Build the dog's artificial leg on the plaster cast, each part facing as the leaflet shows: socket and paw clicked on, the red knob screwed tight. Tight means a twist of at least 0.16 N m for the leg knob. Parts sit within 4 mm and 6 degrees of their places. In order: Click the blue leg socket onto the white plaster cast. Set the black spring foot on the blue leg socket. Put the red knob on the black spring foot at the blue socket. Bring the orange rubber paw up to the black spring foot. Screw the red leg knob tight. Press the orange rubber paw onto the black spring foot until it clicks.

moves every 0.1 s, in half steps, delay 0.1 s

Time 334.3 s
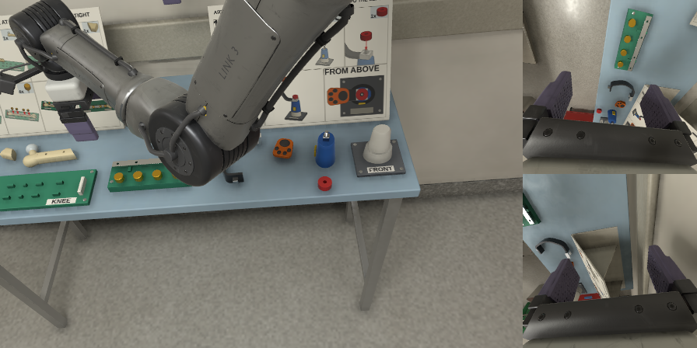C553 R436637486501600500499500600094e518591494 L409639391500600500499500600094e472597338

hold
R501502493 L505502494
R504504481 L515506484500502503500
R511510459500502500500 L531516463500506508500
R519518433500504500500 L549524444501510514500
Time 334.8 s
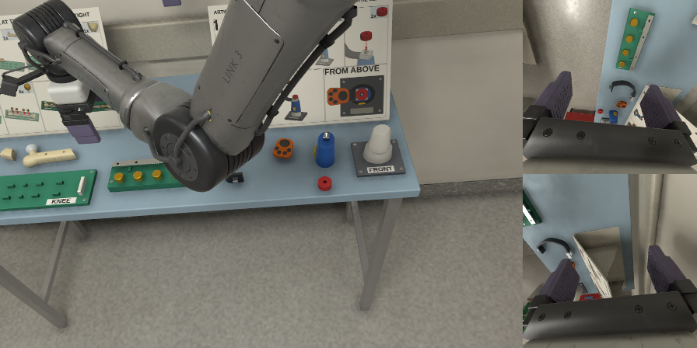C553 R436638484501600500500500600094e518591493 L411639389498600500500500600094e473598337

R525524409500504500500 L567532425499514518500
R524524392500504500500 L578536417501516523500
R524524386500506500500 L582540415502516524500
R524526383500506500500 L583542416502516521500
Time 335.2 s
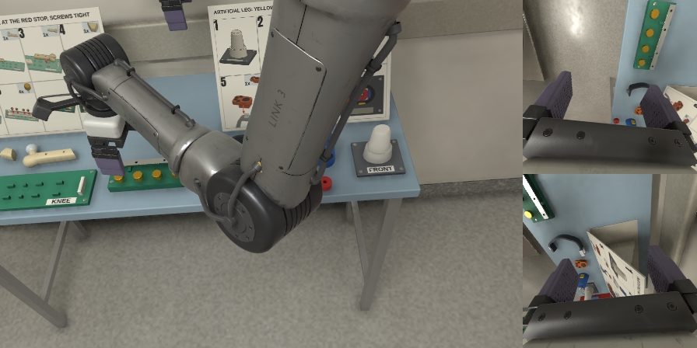C553 R441642465501600500503500600094e521596485 L425646374484599502510500600094e488604320

R524528386500506500500 L582542415502516521500
R523528387500506500500 L583540413504518523500
R528528387499506499500 L585538412505518521500
R534528390499506499500 L582538412506516522500e584456389
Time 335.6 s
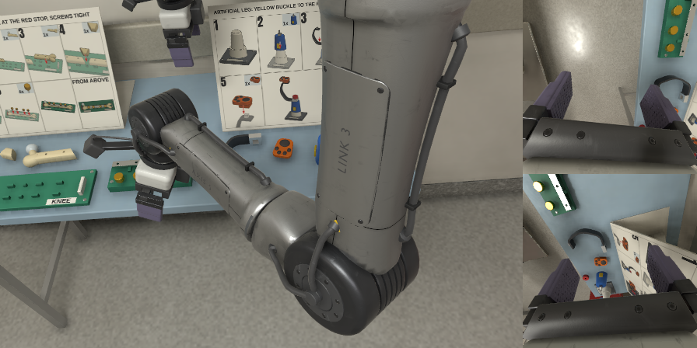C553 R446648442501600500507499600094e524602471 L442654356469595507522500598094e509603297

R544528394500506500500 L580540414506516522500
R554528398 L583542413506516522500
R563528400499504501500 L586542413508516521500
R570530404500506500500 L587542412508516521500
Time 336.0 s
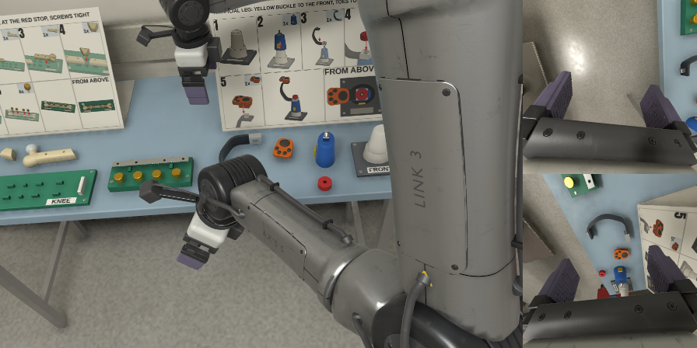C553 R456654420501600500511499599094e529604457 L459662339456589515533500594094e526593276

R573528404500506500500 L582536415508516521500
R574526405500506500500 L578532422508514518500
R572524408500506500500 L561524440506512514500
R572524405500506500500 L542516460505508510500
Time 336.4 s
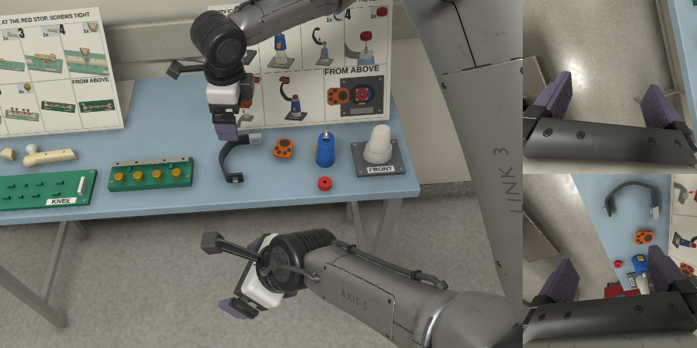C553 R471659400501600500515499599094e540603445 L476669322447581525543500590094e542581266

R565522410 L522508479503504506500
R558520420497504500500 L507504493
R543518439
R527512459500502500500
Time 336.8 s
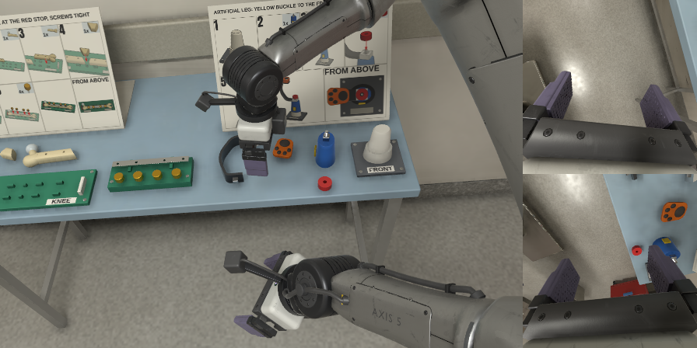C553 R484664383501600500519500598094e547600434 L480671318445579528546500589094e549578266

R515508478
R505502491500502500500
hold
hold
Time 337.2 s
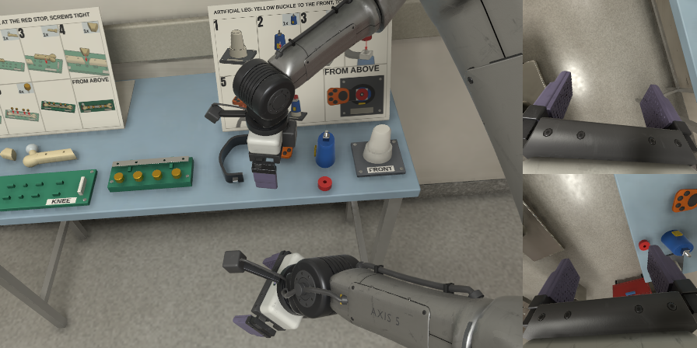C553 R486665379501600500520500598094e549599430 L480671318445579528545500589094e549578266

hold
B500500498
B500500493
B500500487
B500500479
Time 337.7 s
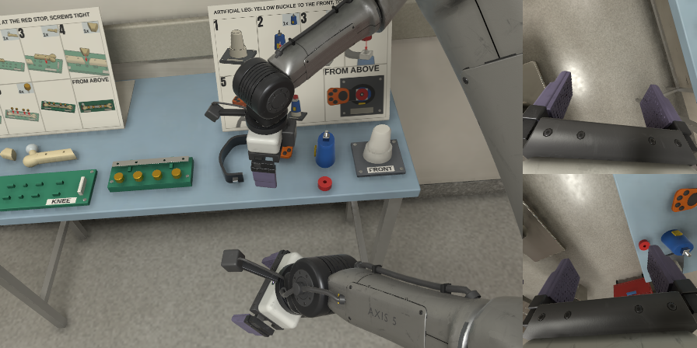C553 R486665379501600500521500598094e549599430 L479671319445579528547500589094e548578266

B500500472
L500500500 B500500465
B500500459
B500500453
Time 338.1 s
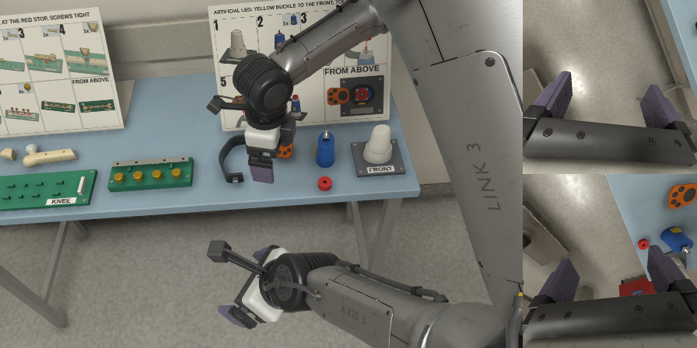C553 R486665382501600500529500596094e552599428 L474671322448579533554500584094e539578264

B500500446
B500500441
B500500436
B500500431
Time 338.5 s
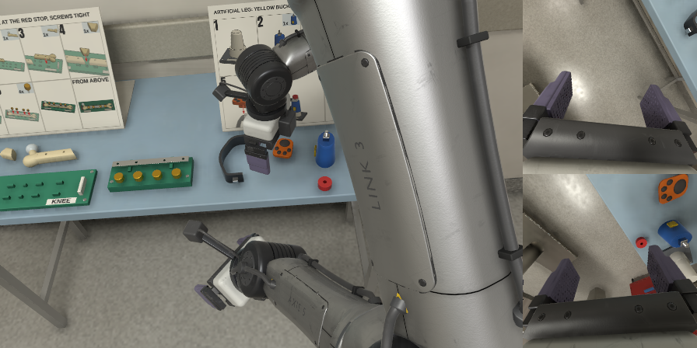C553 R486665388501600500544500590094e559599423 L465671331454579541566501575094e521578263

B500500426
B500500422
B500500420
B500500417
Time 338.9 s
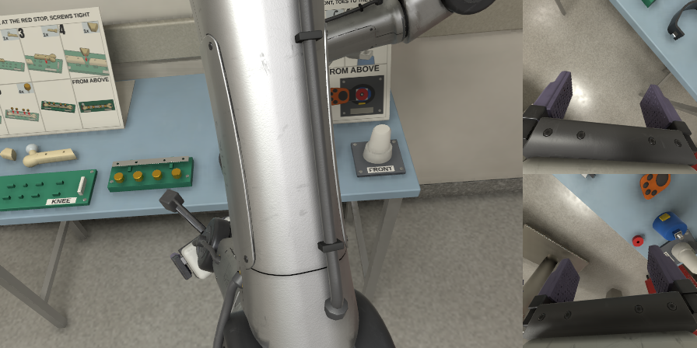C553 R488665395501600500562500578094e566599414 L455671344463579550581501559094e496578266

B500500414
B500500412
B500500411
B500500411
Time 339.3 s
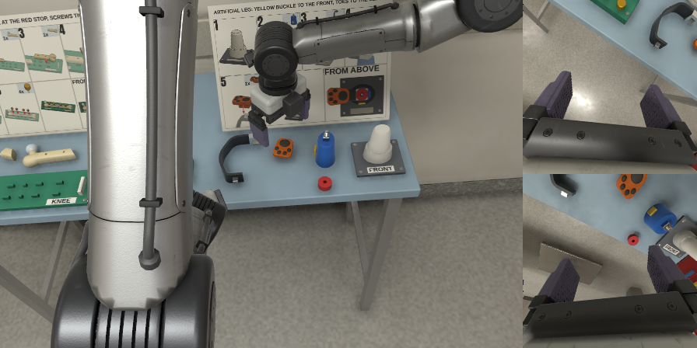C553 R492665403501600499579500561094e572599402 L447671361477579557593501537094e469578275

B500500410
B500500411
B500500412
B500500414
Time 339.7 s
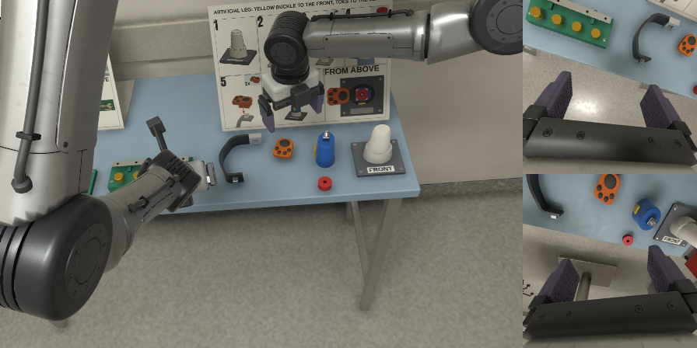C553 R498665410500600499592500539094e576599389 L444671381492579561599501513094e443578292

B500500416
B500500419
B500500422
B500500425
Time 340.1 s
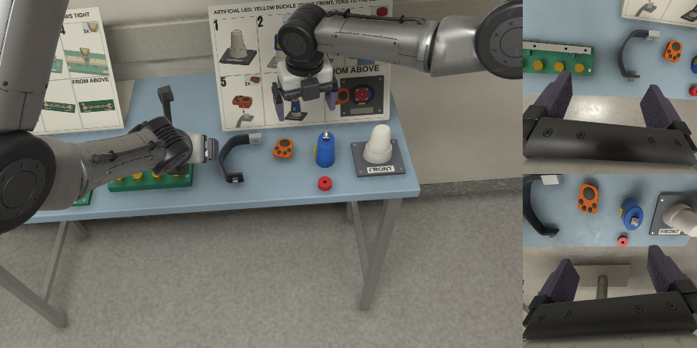C553 R505665414500600499599500516094e575599376 L446671399507579561599501489094e424578314

B500500430
B500500435
B500500440
B500500446
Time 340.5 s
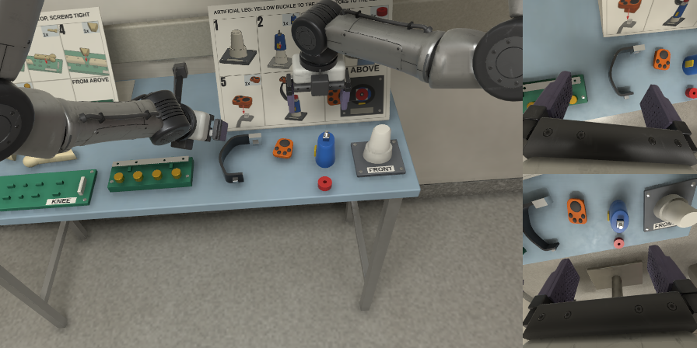C553 R512665417500600499600500496094e573599365 L451671414519579559595501469094e412578335

B500500452
B500500458
B500500464
B500500471
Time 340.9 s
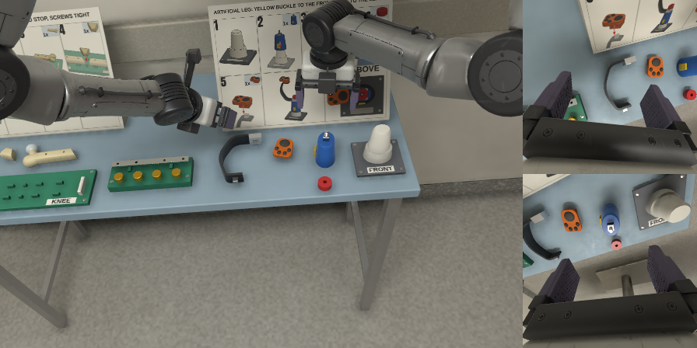C553 R516665418500600499598500483094e570599358 L456671423526579556590500457094e406578351

B500500478
B500500485
B500500492
hold
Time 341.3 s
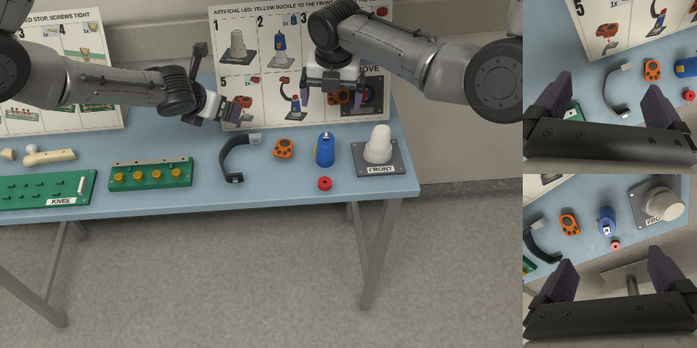C553 R518665418500600499597500477094e568599354 L458671427530579554587500452094e404578359

hold
R500502500 L500502500
R500510500 L499508499
R499522501 L499520499
R497540500500498500500 L497538494500498500500
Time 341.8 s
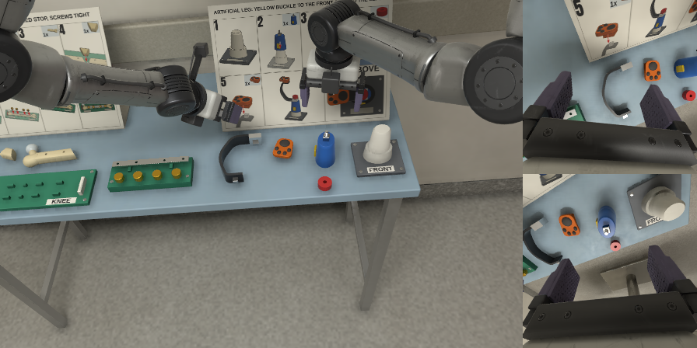C553 R518666418500600499597500477094e568599354 L458671427530579554587500451094e404578360

R496554502 L496554493500496500500
R497562503500496500500 L494560492500496500500
R496558504500496500500 L493558493500496500500
R497544506 L494546495
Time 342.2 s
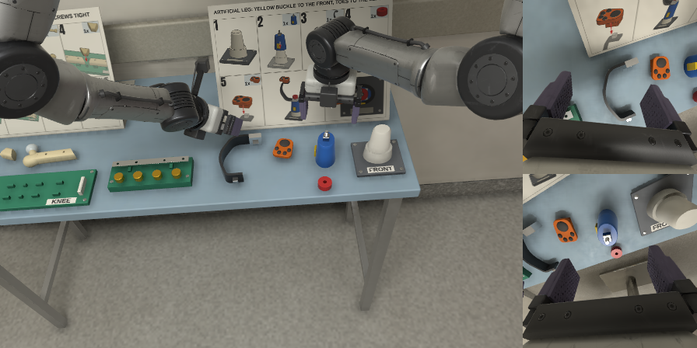C553 R518676418500600499598500478094e567600358 L457681425529579555588500453094e412584358

R499528501500498500500 L498530496500498500500
R500514500 L499514499
hold
hold
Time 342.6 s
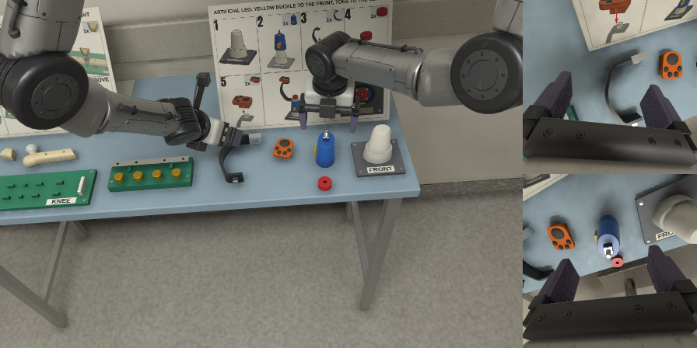C553 R518683419500600499598499480094e566601362 L457688425528578555589500454094e418588357

hold
R500512500500500500466
R499528499
R496546499
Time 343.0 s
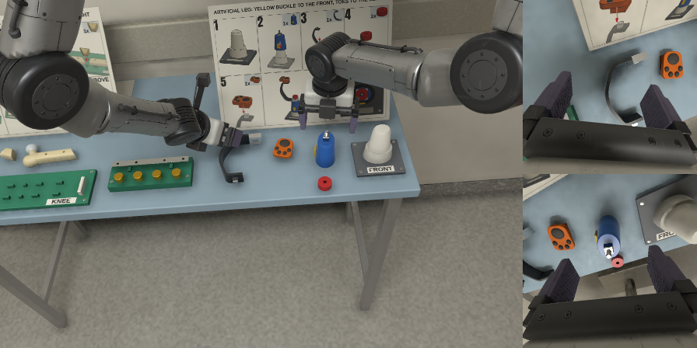C553 R517684419500600499598500480094e566602362 L456688425528578555589500454094e418588357

R494558500
R496560502499502501500
R500554500499502501460
R501536499501500501460
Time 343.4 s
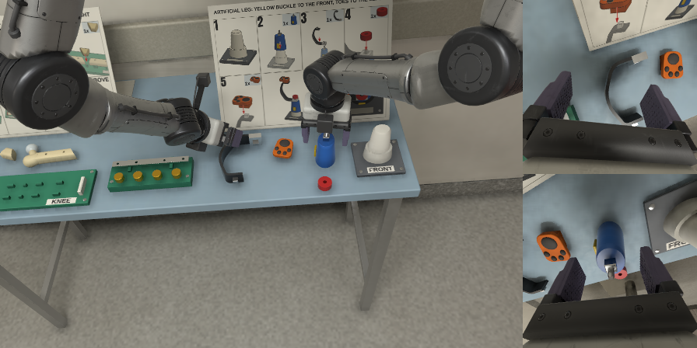C553 R516695419500600499598500480071e564603368 L456688425528578555589500454094e418588357

R501522499501500501460
R501508499500500500460
R500502500500500500460
R500500500500500500490
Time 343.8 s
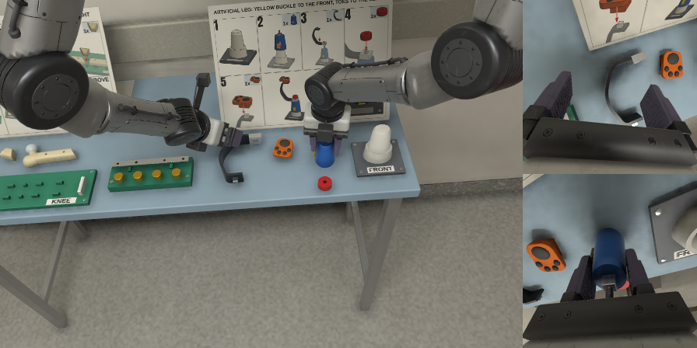C553 R517700419500600499598500479041e563604371 L456688425528578555589500454094e418588357

R500500500500500500490
R500500500500500500490
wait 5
R500492500
R503480500500496500500
R508458497500484500500
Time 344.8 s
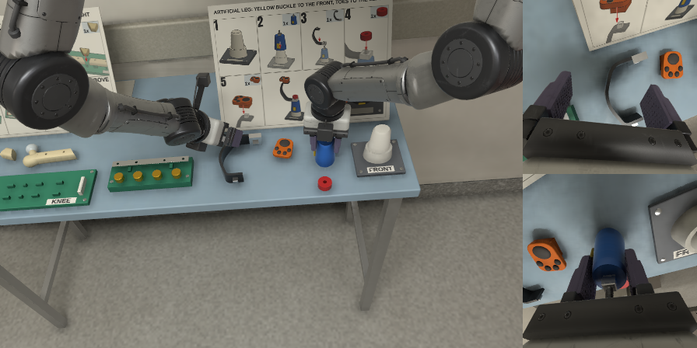C553 R517699419499600499598500479041e563603371 L456688425528578555589500454094e418588357

R518438495500470500500e547500470
R531414496500450500500
R545400498500430500500
R551394498500414500500
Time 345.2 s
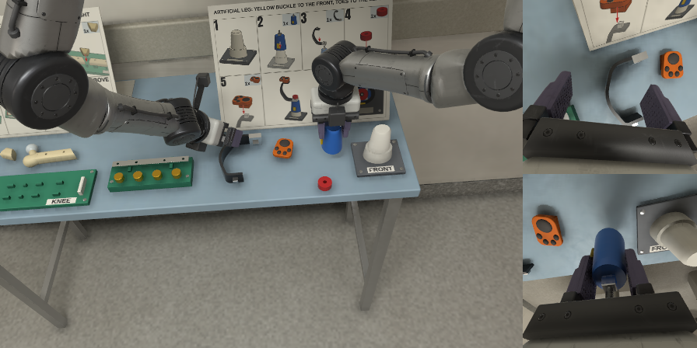C553 R521685418500600499600500506041e572603365 L456688425528578555589500454094e418588357

R555404497500408500500
R558428496500404500500
R559458498499404499500
R559488498499404499500
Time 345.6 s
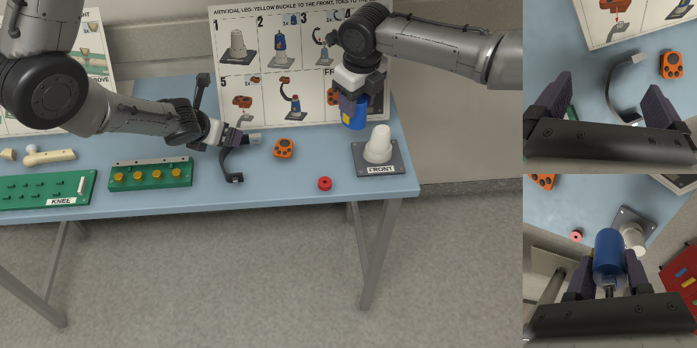C553 R532668416500600500576500565041e594603366 L456688425528578555589500454094e418588357

R557512498500406500500
R551526498500414500500
R545528498500426500500
R531520499500446500500
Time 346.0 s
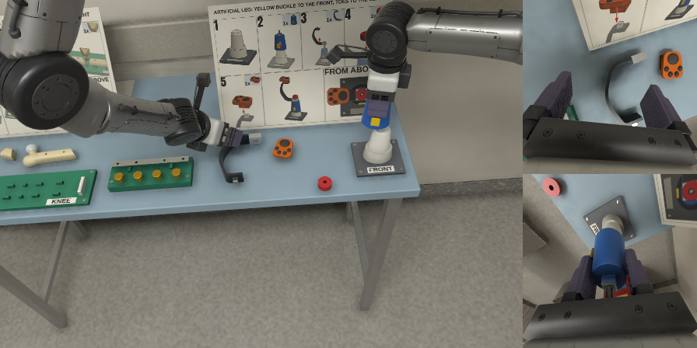C553 R543670415501600500521500598041e612601378 L457688425528578555589500454094e418588357

R521510498500464500500
R508504500
R504502501500494500500
hold
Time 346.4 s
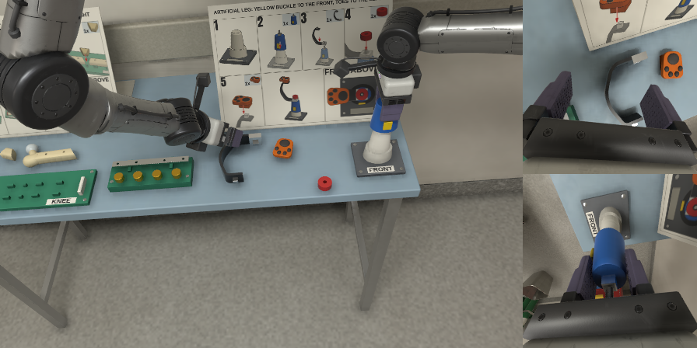C553 R547672415501600500499500600041e618599383 L456688425528578555589500454094e418588357

R500498500
R500502500
R500518500500502500500
R497536503
R497556503500502503500
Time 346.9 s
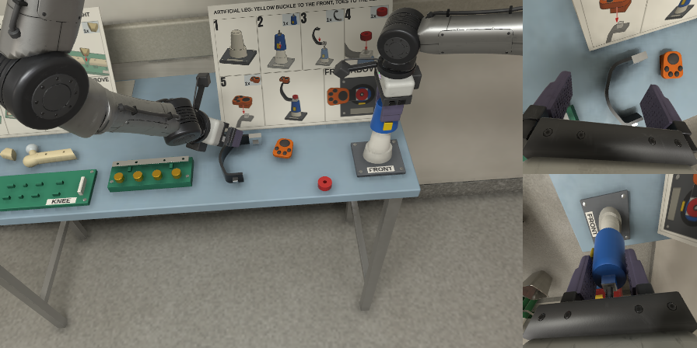C553 R547674415501600500499500600041e618599383 L456688425528578555589500454094e418588357

R497564503
R499556501
R497540500
R499526499
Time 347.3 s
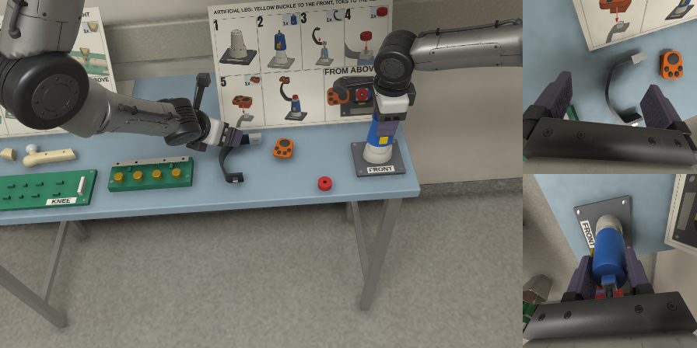C553 R547685415500600500500500600041e614601384 L456688425528578555589500454094e418588357

R500518500
R500512500
R500510500
R499508501
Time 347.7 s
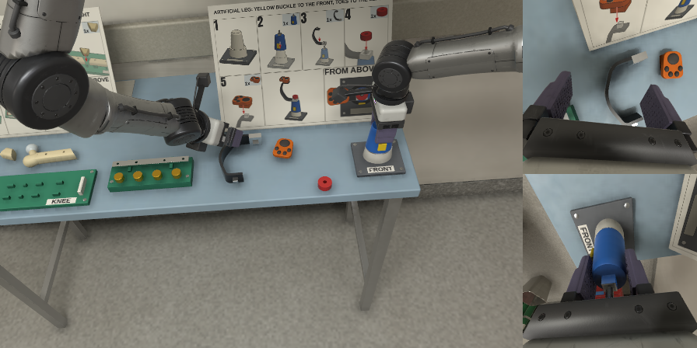C553 R547690415500600500500500600041e612602385 L456688425528578555589500454094e418588357

R499508501
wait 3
R499506501500500500520
R500504503
hold
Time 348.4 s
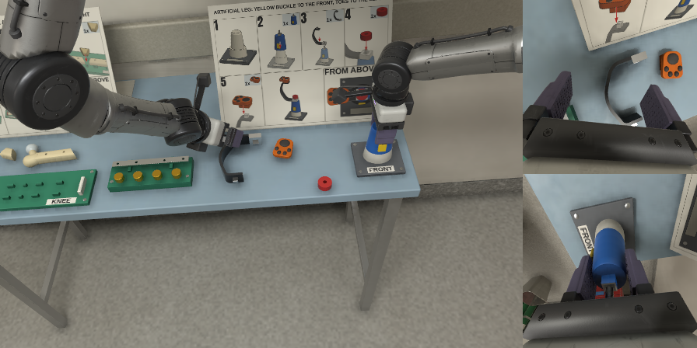C553 R547690415500600500500500600041e611602385 L457688425528578555589500454094e418588357

hold
L500500500
hold
hold
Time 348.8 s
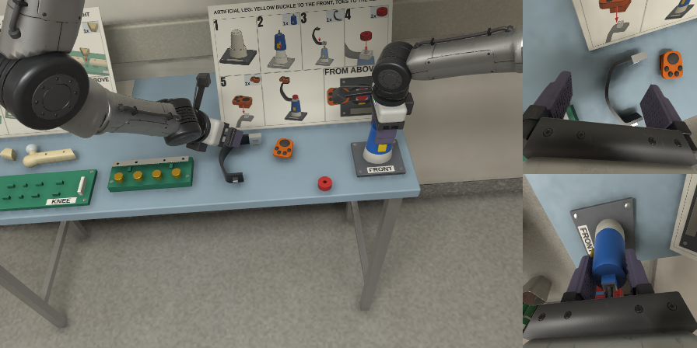C553 R547690415500600500500500600041e611602385 L457688425528578555589500454094e418588357

R499502501
hold
hold
hold
R500492500500500500492
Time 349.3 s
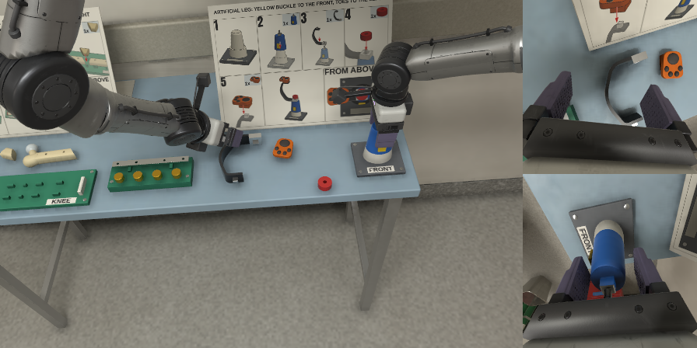C553 R547691415500600500500500600061e611602385 L456688425528578555589500454094e418588357

R499482499
R496468499500496503500
R490460496500488506500
R478460491498470514500
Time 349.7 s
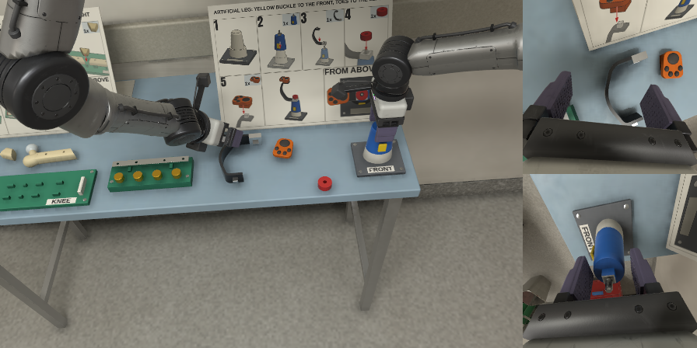C553 R546686415498600500498500600053e613602385 L456688425528578555589500454094e418588357

R460466484495454523500
R447478478491438530500
R437488468487428534500
R432504464481422535500
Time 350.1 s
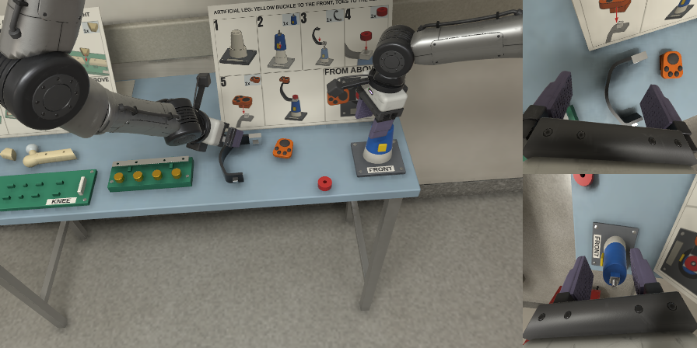C553 R538680411483598492463501593053e617600390 L457688425528578555589500454094e418588357

R434518463477420533500
R435536464473418529500
R439550465468420525500
R444554470467428518500
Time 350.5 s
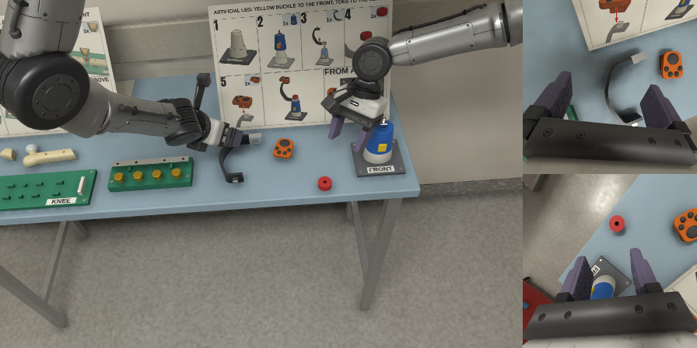C553 R525685403475589463418501558053e609602405 L457688425528578555589500454094e418588357

R452550475469436512500
R465536481478454509500
R478522488485470505500
R493510493493486502500
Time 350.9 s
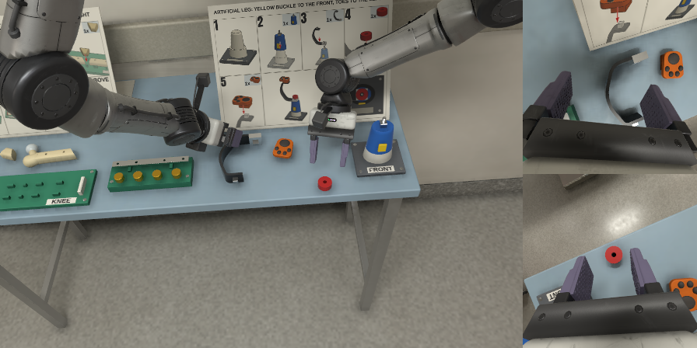C553 R517693398487578439402500521053e585605415 L456688425528578555589501454094e418588357

hold
hold
hold
R500510494 L503512503500500500460
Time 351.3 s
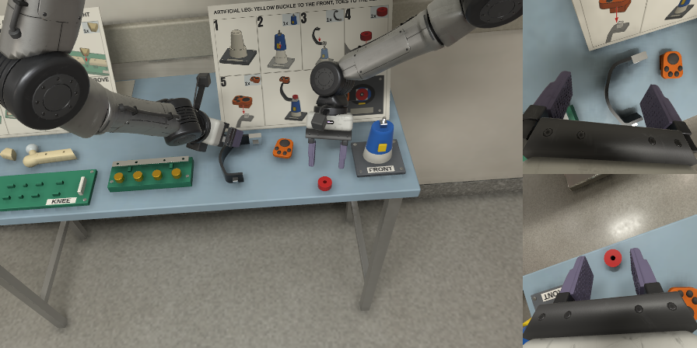C553 R517694398489577437402501517053e581605415 L457688425528578555589500454094e418588357

R500522489501498499500 L506528505500500500460
R496536480 L509548511500500500460
R494546478 L508562515499500501460
R495546479 L508564515499500501460
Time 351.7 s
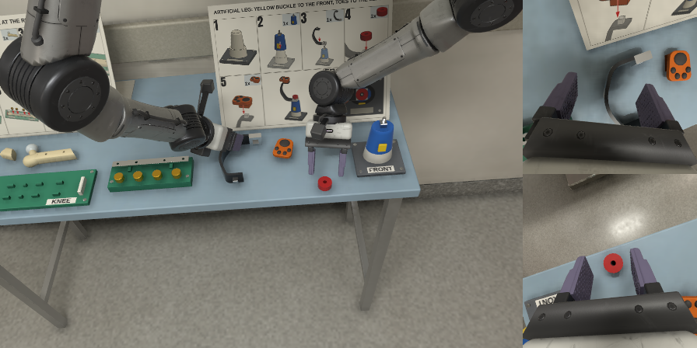C553 R516700395490577437401501516053e577605413 L458695426528578555589500454076e423591359

R498540482500500500460 L509554511500500500460
R500528489500500500460 L507536507500500500460
R497516492500500500460 L504520504499500501460
L500510500499500501460
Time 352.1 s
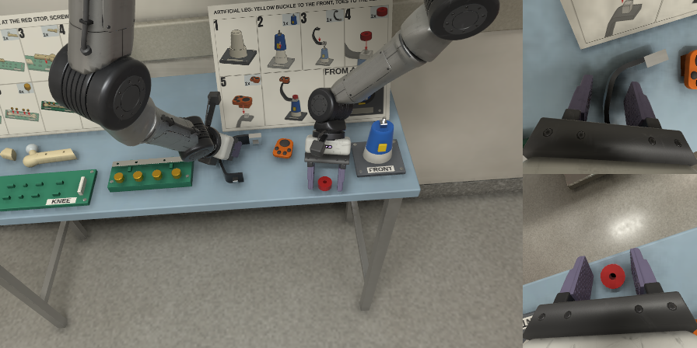C553 R516707391490577437401501517053e565605409 L459705428528579555589500454040e434598364

R500502500501500499460 L500504500500500500464
R500500500501500499460
R500500500
hold
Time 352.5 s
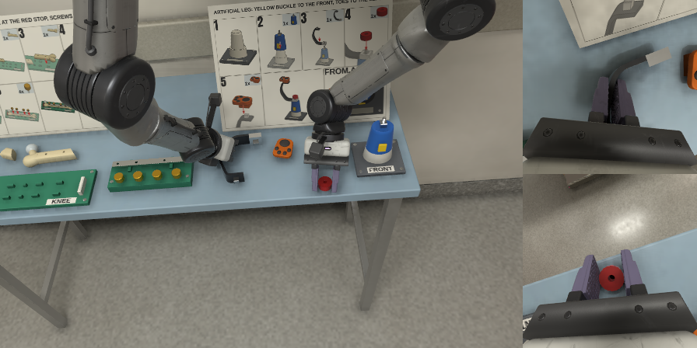C553 R516707391491577437401501517031e564605409 L459706428528579555589500454008e436599365

hold
R500492500 L499490501
R501482501 L499480501
R509466505500502500500 L501464501497500500500
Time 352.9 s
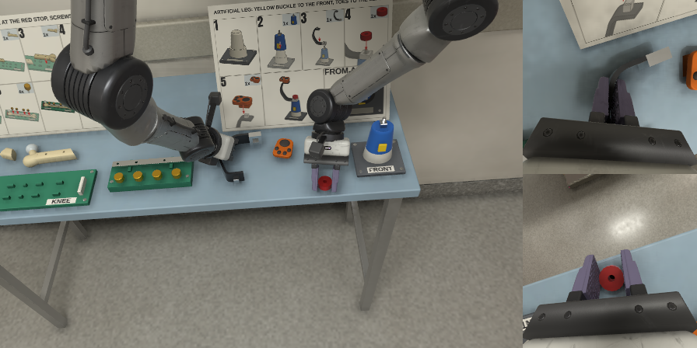C553 R516706391491577437401501517031e565605409 L459705429528579555589501454008e435599365

R519450506499506501500 L510452501494500500500
R532434510499512501500 L527444500483500501500
R540424510499516501500 L546444494470498502500
R551414515500520500500 L566446491455498504500e419478605
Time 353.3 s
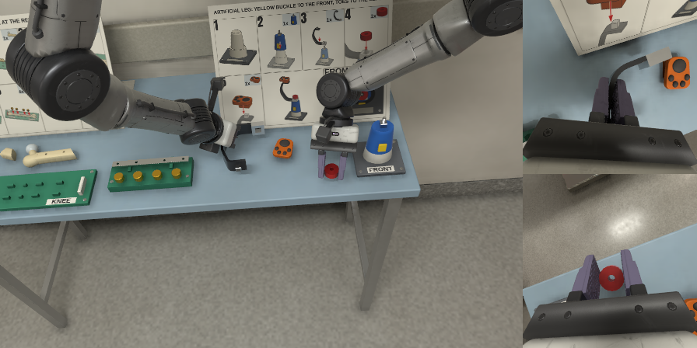C553 R520695393487578438402501522031e582606411 L463695429527583549589498455008e422593366

R561408516500524500500e632474508 L587448483441498502500
R567406519497526500500 L600448478432500502500
R567408522497526500500 L604448476428500501500
R570422524499528501500 L607446476426500500500
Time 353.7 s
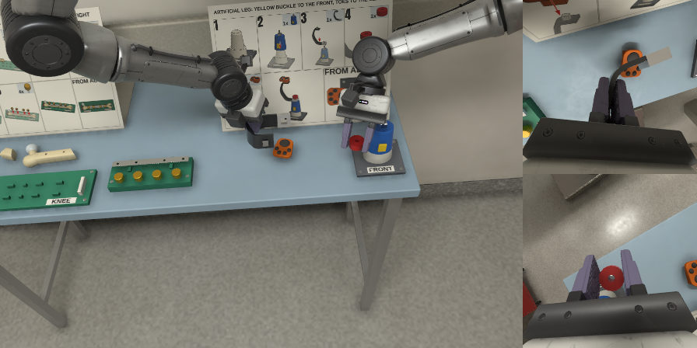C553 R532677396477578441407501538031e609601413 L480684425524596512590483460008e410591388

R579438527499532501500 L610444479428498498500
R592464533499536501500 L611440480428498496500
R600486536500538500500 L610440479429498494500
R599502532500538500500 L608446486430498493500
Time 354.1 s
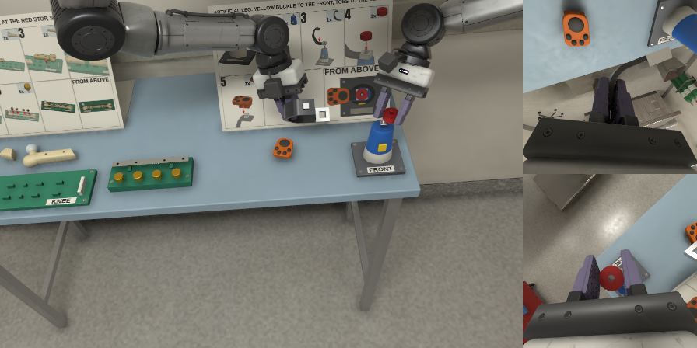C553 R548666402464577448419501558031e631591409 L501673420525590463590464475008e421597403

R587508529500534500500 L610456490435498491500
R564508522500526500500 L603474495443498491500
R543506515500518500500 L590496491452498493500
R520504508 L566508491467498494500
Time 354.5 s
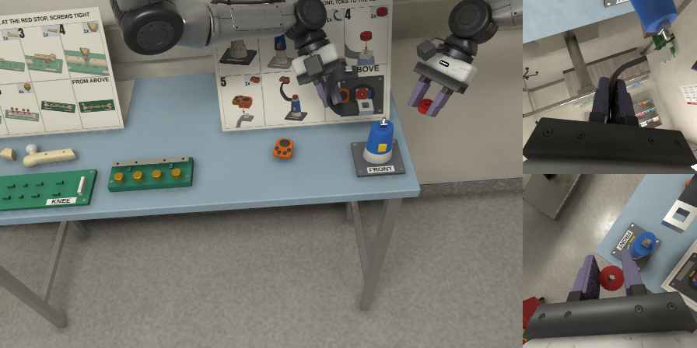C553 R564667408454577457433501574031e644581404 L522667418530564430588453495008e441603412

L544510494481500496500
L520508499493500499500
R499500499
hold
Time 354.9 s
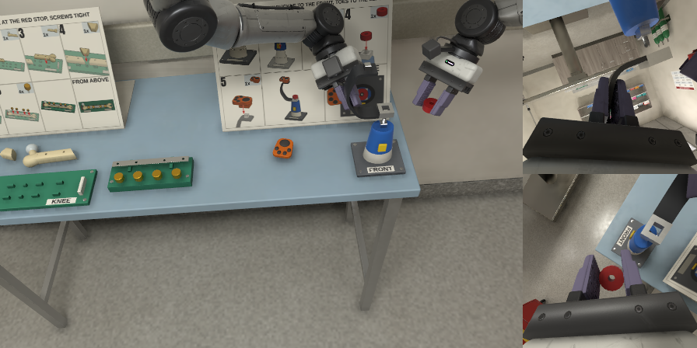C553 R566667409453577458435501576031e646580403 L530669417532554422587451501008e455605415

hold
L500506500499500499500
L500512497498500496500
L500522497498502493500
